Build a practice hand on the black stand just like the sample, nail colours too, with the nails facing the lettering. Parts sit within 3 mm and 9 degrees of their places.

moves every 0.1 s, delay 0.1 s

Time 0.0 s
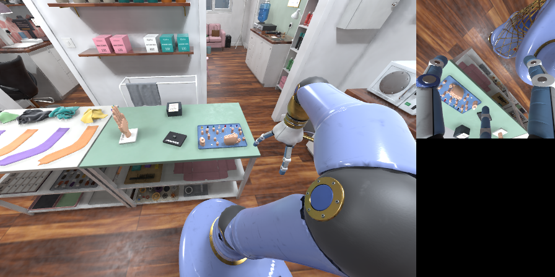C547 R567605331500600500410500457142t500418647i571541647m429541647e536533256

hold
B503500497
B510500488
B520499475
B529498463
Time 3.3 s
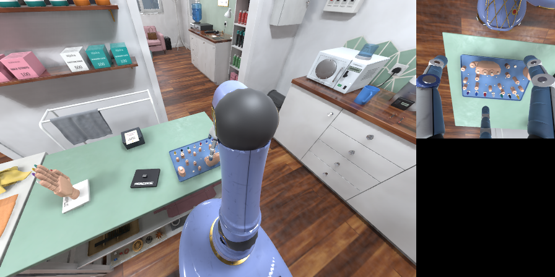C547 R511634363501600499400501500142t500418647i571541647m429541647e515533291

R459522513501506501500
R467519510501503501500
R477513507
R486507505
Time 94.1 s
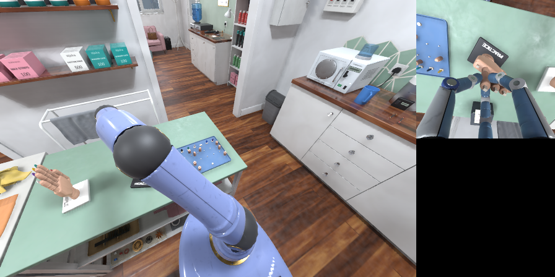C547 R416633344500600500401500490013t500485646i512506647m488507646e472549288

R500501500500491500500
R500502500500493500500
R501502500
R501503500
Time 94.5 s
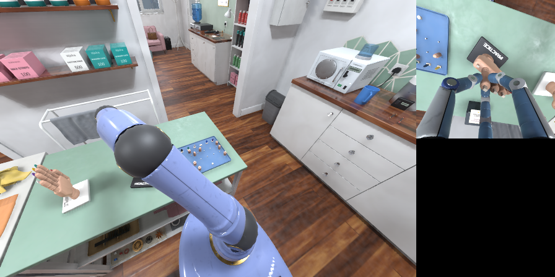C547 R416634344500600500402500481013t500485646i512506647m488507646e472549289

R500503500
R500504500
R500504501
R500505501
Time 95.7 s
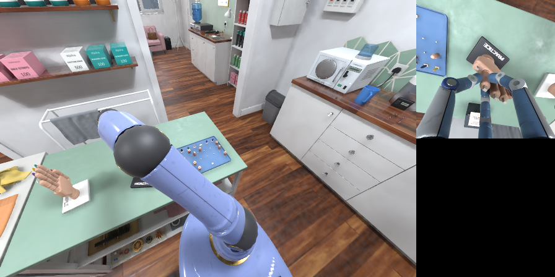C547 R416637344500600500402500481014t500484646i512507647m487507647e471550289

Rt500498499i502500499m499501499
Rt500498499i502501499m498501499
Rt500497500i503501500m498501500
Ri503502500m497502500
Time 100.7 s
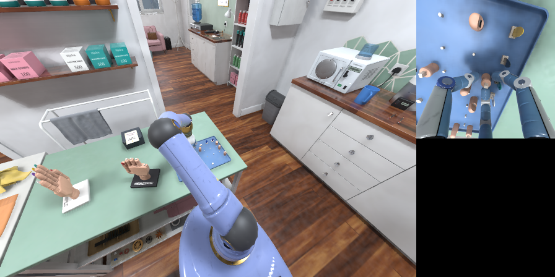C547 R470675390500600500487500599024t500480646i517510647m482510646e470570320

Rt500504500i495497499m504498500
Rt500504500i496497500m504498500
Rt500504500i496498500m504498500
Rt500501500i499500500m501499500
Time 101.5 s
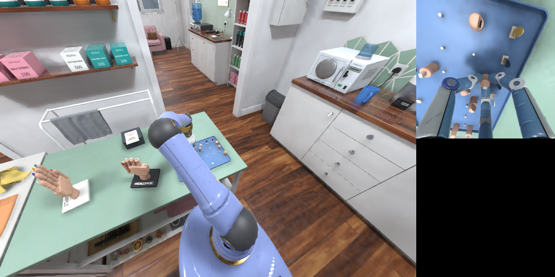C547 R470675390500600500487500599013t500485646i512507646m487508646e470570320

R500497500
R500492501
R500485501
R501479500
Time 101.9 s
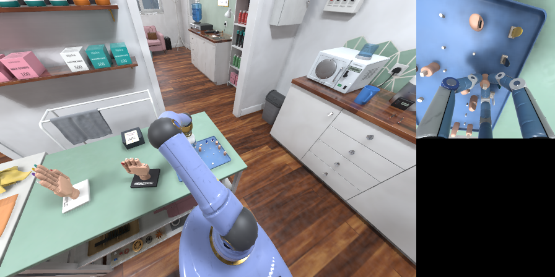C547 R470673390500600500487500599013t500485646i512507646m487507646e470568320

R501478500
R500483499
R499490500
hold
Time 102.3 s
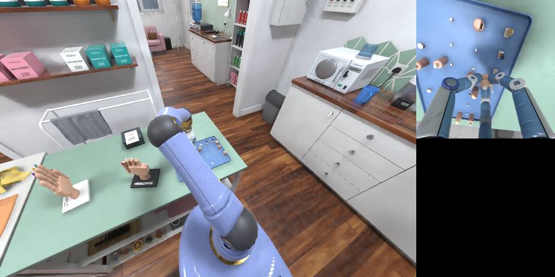C547 R470665390500600500487500599013t500485646i512507646m487507646e472565318

R500499500
hold
hold
R497496497e496500495
R493491493
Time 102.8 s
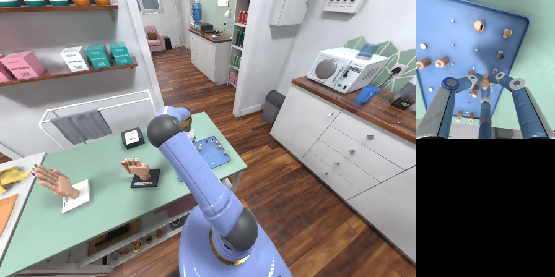C547 R470665390500600500487500599013t500485646i512507646m487507646e472565317

R486484487500498500500
R480478483500494499500
R473471478500486499500
R468466474500478500500i494496497
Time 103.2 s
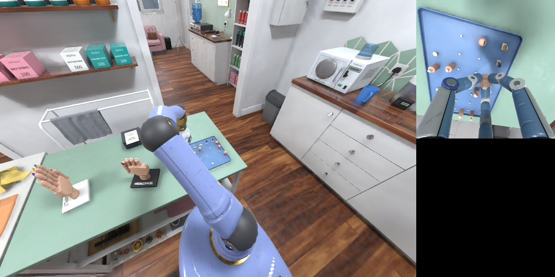C547 R464657384500600500481500598013t500485646i511507646m487507646e470561311

R466464471500471500500t500506497i493495496m507496496
R466463470500468500500t500507497i492495496m508495496
R465464470500467500500t500508496i491494495m509495495e506483476
R464465470499466499500
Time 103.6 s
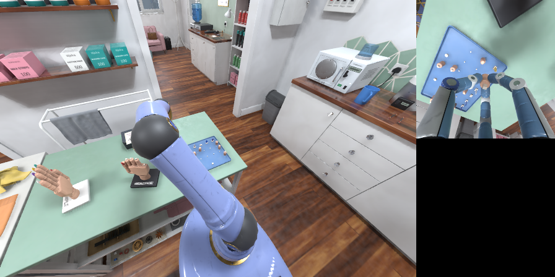C547 R450642372500600501443499582013t500485646i512506646m487507646e473552300

R464466470500466499500
R464467471500467500500
R462468470499467500500
R461471470499469499500
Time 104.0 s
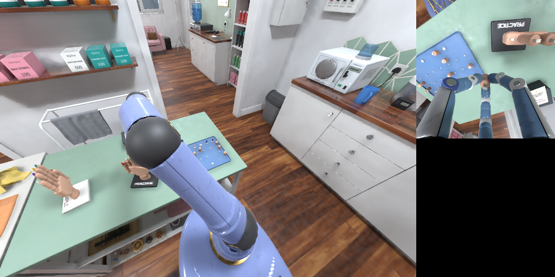C547 R434628360500600502411499546012t500485646i512506646m487507646e476547292

R462478470500475499500
R467486472500483500500
R473497476499490501500
R481506482499495500500e491505492
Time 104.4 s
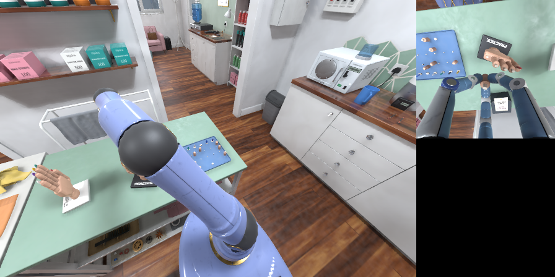C547 R420620348500600502401500515012t500485646i512506646m487507646e475546288

R489512490
R496514495t500507497i490495495
R501511500500501501500
R501507501
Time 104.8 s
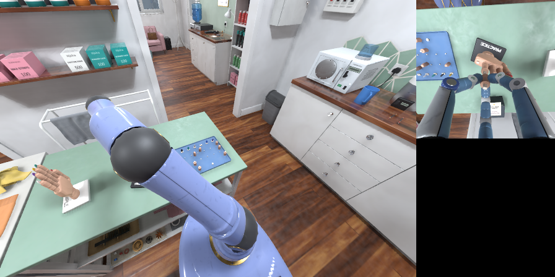C547 R416625344501600501401500512012t500485646i512506646m487507646e472548286

R501503500
hold
hold
R500500499500504500500
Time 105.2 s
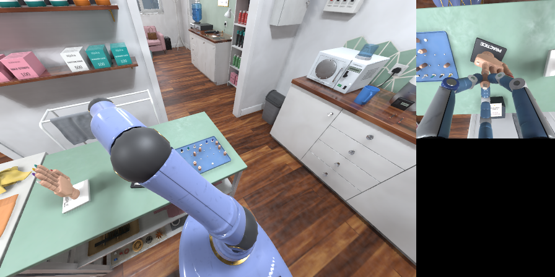C547 R416626344500600501401500513012t500485646i512506646m487507646e472548286

R501501499501507500500
R501502499501506500500
R501502499
R500503499
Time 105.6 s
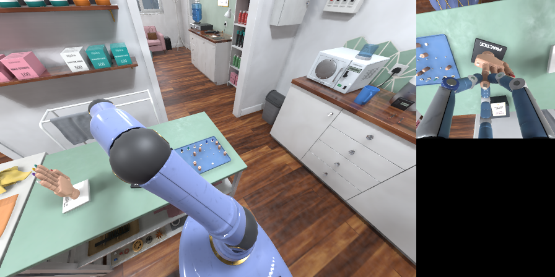C547 R416627343500600502402499520012t500485646i512506646m487507646e472548285

R500504500
R500504500
R500504500
R500504500
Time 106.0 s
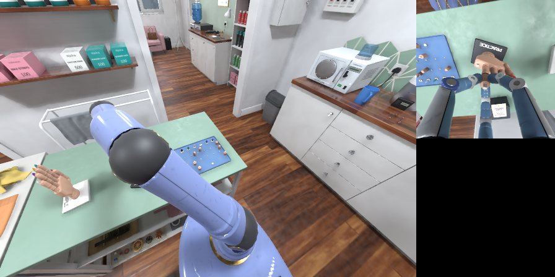C547 R416629343500600502402500520012t500485646i512506646m487507646e472548285

R500504501
R500503501
Rt500506498i491496496m507495497
hold
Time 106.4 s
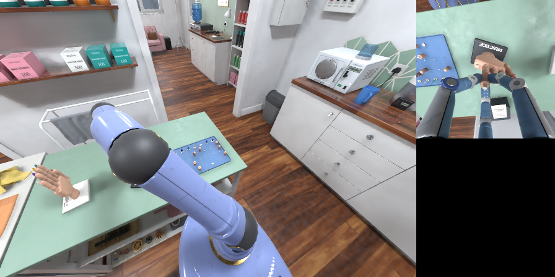C547 R416630344500600502402500520013t500485646i512506646m487507646e471548285

Rt500505498i493497497m505496498
Rm506496497
Rt500503499i496498498m504497498
Rt500501500i499499500m501499500
Rt500499500i501500500m499500500
Rt500499500i501501500m499501500
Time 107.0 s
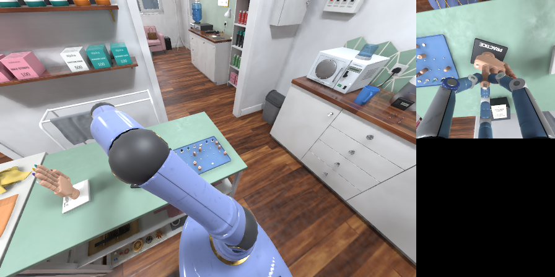C547 R416630344500600502402499520014t500484647i512507647m486507647e471549285

Rt500498499i502501499m498501499
Rt500497500m498501500
Rt500496500i503502500m497502500
Ri504502500
Ri504502501
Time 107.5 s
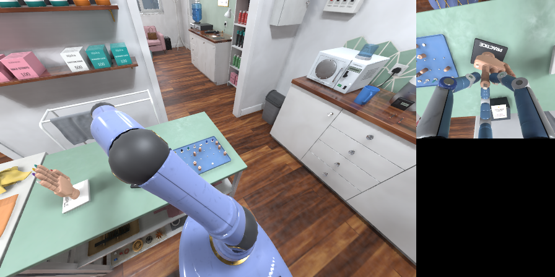C547 R416630344500600502402500520022t500480646i515509646m483509647e471548285

Rm499501500
R500498500
R501492500
R502485500
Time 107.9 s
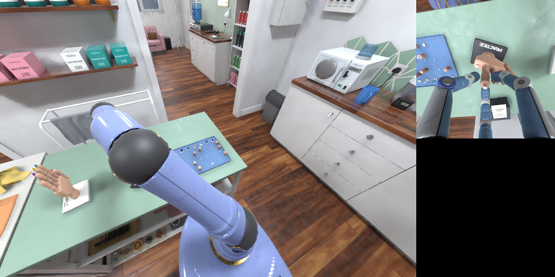C547 R416629343500600502402500520026t500479646i518510647m482510647e471548285

R504478500
R510476499500499499500t500497500i503502500m498502500
R524480499500498499500
R537490502499495500500i502501500m498501500
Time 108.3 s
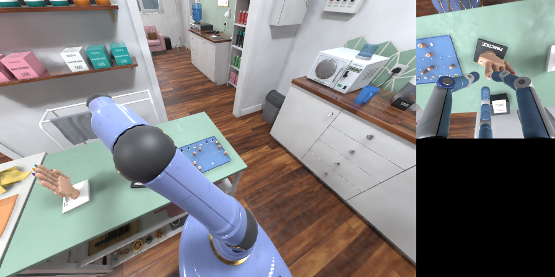C547 R419621343500600502402500519028t500478646i519511647m481511647e475546285

R548503508499491500500
R554516514499487499500
R556529518499484499500e520492505
R555538521500482499500e512497509
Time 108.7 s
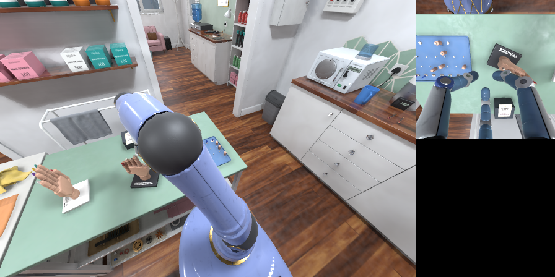C547 R439624347500600501400500504031t500476646i520512647m480512647e487539285

R552542524500481499500e506501515
R550542526500481500500e502504520
R550541527500480500500
R548539524500482499500
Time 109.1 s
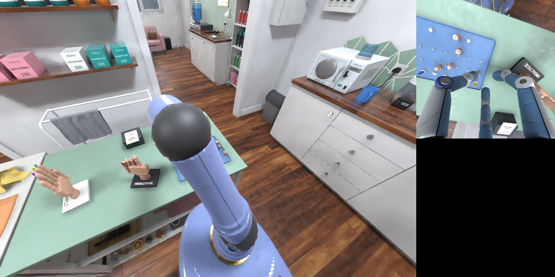C547 R461641357499600500403500477031t500476646i520512647m479512647e490539291

R543538521500485499500
R536536518500490500500
R526532513500494500500
R518526508
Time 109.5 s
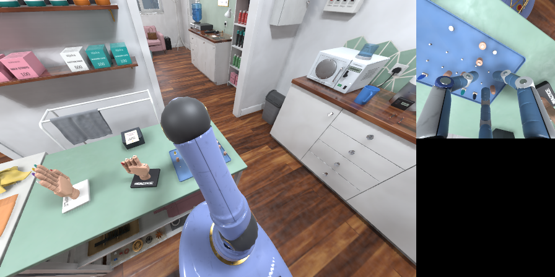C547 R478657366500600499409499459031t500476646i520512647m479512647e490543302

R509520503
R503513501501500500500
R500507500
hold
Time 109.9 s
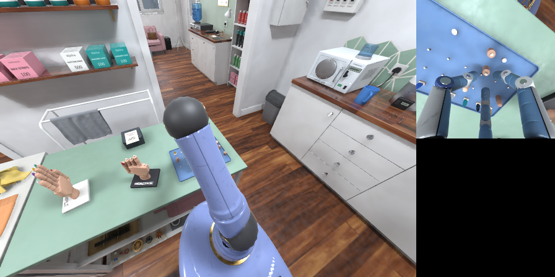C547 R481665367500600500409500458031t500476646i520512647m479512647e489546308

hold
R500502499
R500507499
R499512498
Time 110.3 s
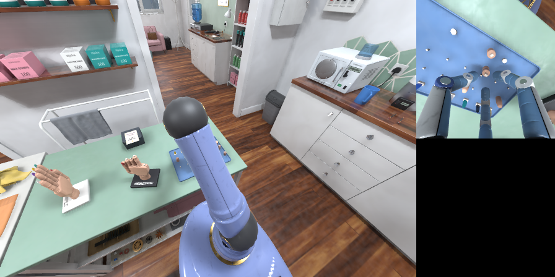C547 R481666367500600500409500458031t500476646i520512647m479512647e488547309

R499516499501500500500
R500517499
R501515500e493508507
R501511500
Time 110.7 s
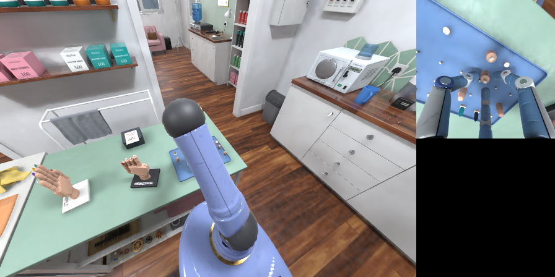C547 R481672367500600500409500458031t500476646i520512647m479512647e487549311

R500508499
hold
R500501500
hold
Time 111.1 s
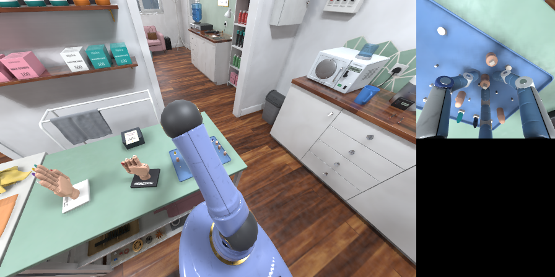C547 R481675366500600501409500458031t500476646i520512647m479512647e485551313

Rt500505500i495498500m504498500
hold
Rt500505500i495497500m504498500
Rt500505500i495497500m505497500
Rt500505500i495497500
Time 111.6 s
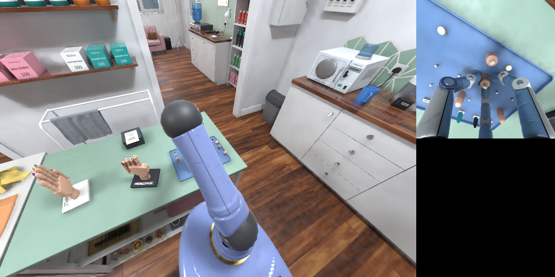C547 R481675367500600501409500458019t500483646i515509647m484509647e485551313

Rt500505500i495497500m505497500
Rt500501500i497498500m501500500
Rt500503498i495497497m505497497
Rt500506497i491495495m509495495
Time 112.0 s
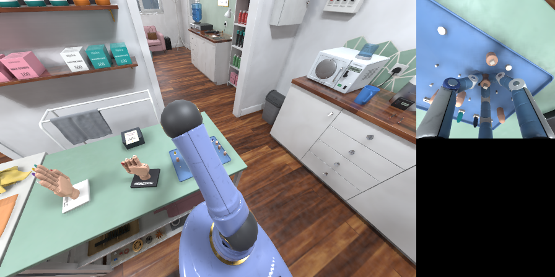C547 R481675367500600501409500458015t500485647i512507648m486508647e485551313

Rt500509496i489493493m512493494
R500497500i489494494
R500492500t500508496
R500485500m510494494
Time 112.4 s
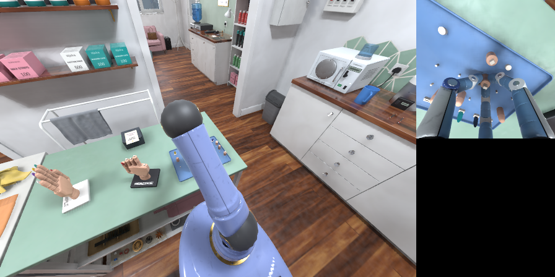C547 R481674366500600501409500458013t500485646i512506647m487508647e486550313

R500479500
R500478500
R500483500
R500490500
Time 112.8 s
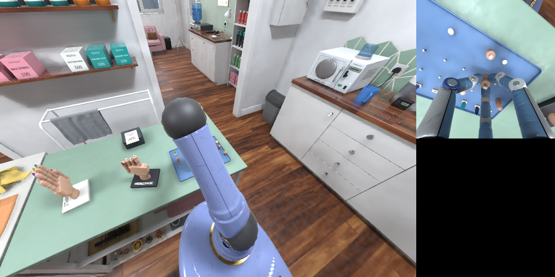C547 R481666367500600501409500458013t500486646i512507647m487508646e488546308

hold
R500499500
hold
hold
R495496498
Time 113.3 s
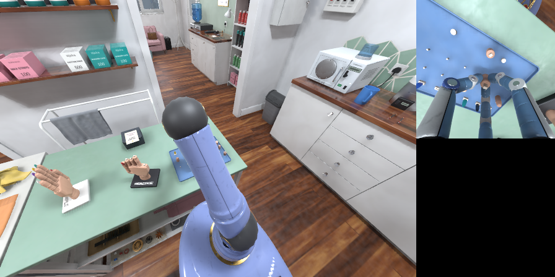C547 R481664367500600501409500458013t500486646i512507647m487508646e489546307

R489491496
R480483492500502500500
R471477489500504500500
R460470485500509500500
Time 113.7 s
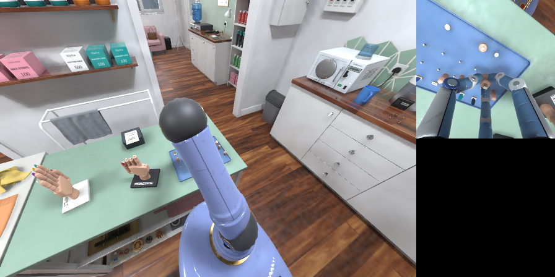C547 R475660364500600501409500460013t500486646i512507647m487508646e488544304

R452465481499513500500e491494473
R448462480499516500500
R445461480499518500500
R444463480500518500500i489495494m509493495
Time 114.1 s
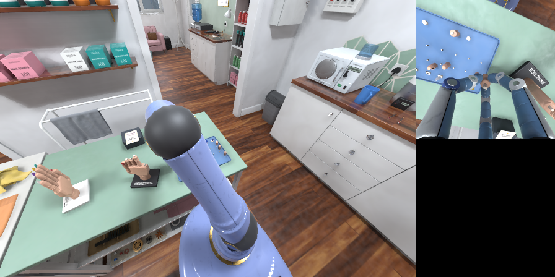C547 R455645357500600501403501478013t500486646i512507647m487508646e486542294

R443466479500517501500
R445474479499515501500
R451484481499512501500e479511491
R461498485499507500500
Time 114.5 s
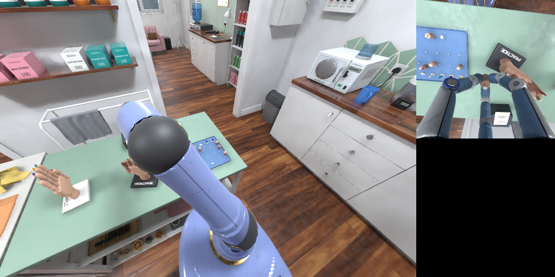C547 R432632348500600500400500501013t500486646i511507646m487507646e481543287

R471509488
R484514494500501501500
R493514498
R499511500
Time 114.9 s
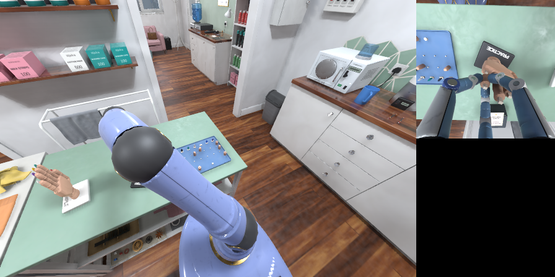C547 R422636344500600500400500506013t500486646i511507646m487507646e473547286

R500507501
R500503500
hold
hold
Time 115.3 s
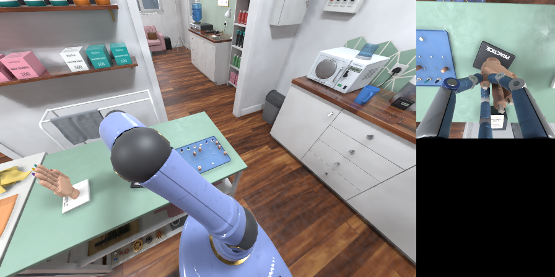C547 R422638344500600500400500505013t500486646i511507646m487507646e472548286

hold
R501501500
R500503500
R500503500
R500503500
R501504499
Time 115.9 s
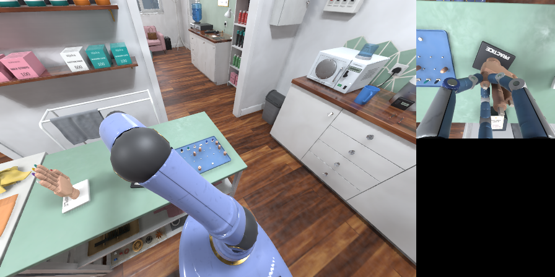C547 R422639344500600500400500505013t500486646i511507646m487507646e472548286

R501505500
R500505500
R500504501
hold
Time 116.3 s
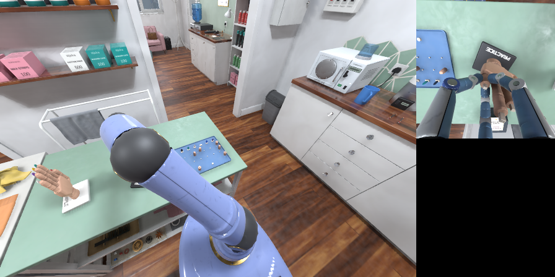C547 R422641344500600500400500505013t500486646i511507646m486507646e471549286

R501501500
hold
R500500500
Rt500506497i492496496m508495496
Rt500502499i497499499m503498499
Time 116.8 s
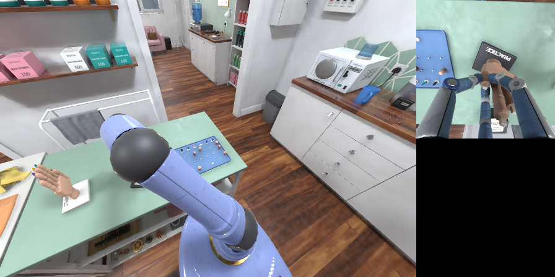C547 R422642344500600500400500505013t500486646i511507646m486507646e471549286

Rt500499500i501500500m499500500
Rt500499500i501501500m499501500
Rt500498500i501501500m499501500
Rt500498500i502501500m498501500
Rt500496500i504502500m496502500
Rt500497500m497501500
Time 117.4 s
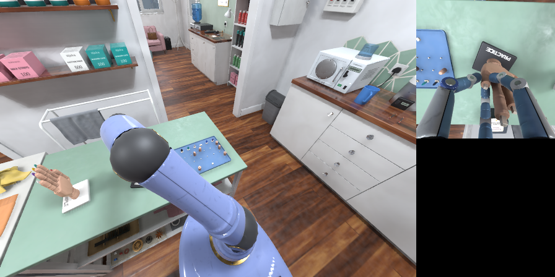C547 R422642344500600500400500505019t500483646i514508647m484509647e471549286

Ri503502500
Rt500499500i502501500
R500499500t500499500m500501500
R500494500
R501487500
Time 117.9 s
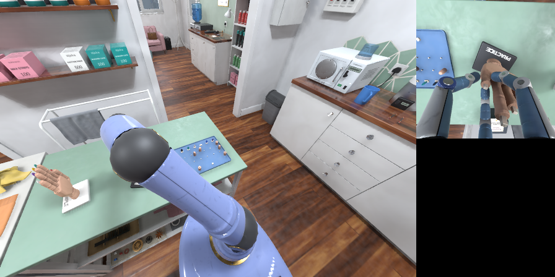C547 R422642344500600500400500505025t500480646i518510647m482510647e471549286

R503479500
R508474501
R520478502500504499500
R533486503500509499500t500497501i503501500m498501500
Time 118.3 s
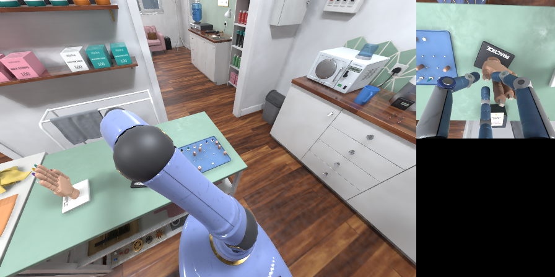C547 R423634344500600500400500505026t500479646i518510647m482511647e475546286

R543496504499519500500e521486493
R547504506499528500500t500498500i502501500
R546512507500533500500
R544517510500534499500
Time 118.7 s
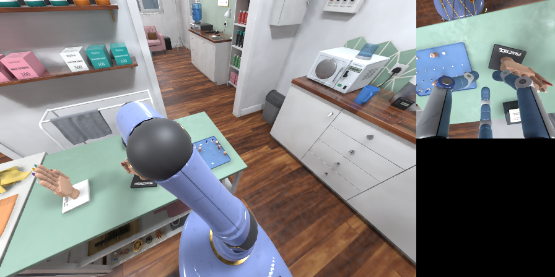C547 R442632346499600500407499536030t500477647i520511647m480512647e485540283

R542519511500535499500
R541520512500536499500
R541521512500535500500
R542523511500535500500e494504506
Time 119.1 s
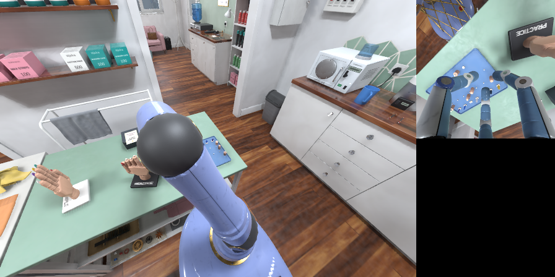C547 R459641351500600500436500577031t500477647i520511647m480512647e487539285

R541524511500535499500
R540525510501534499500
R541526510501531499500
R539527509500525500500
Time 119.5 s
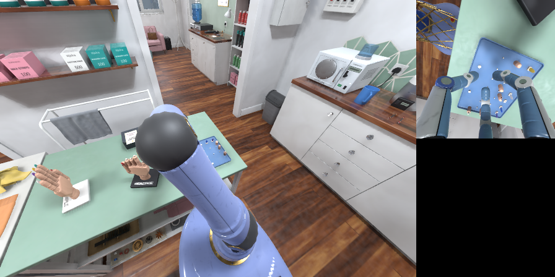C547 R477651355500600500481500598031t500477647i520511647m480512647e483542290

R530528507500516500500
R521527505500508500500
R512521503
R505514502
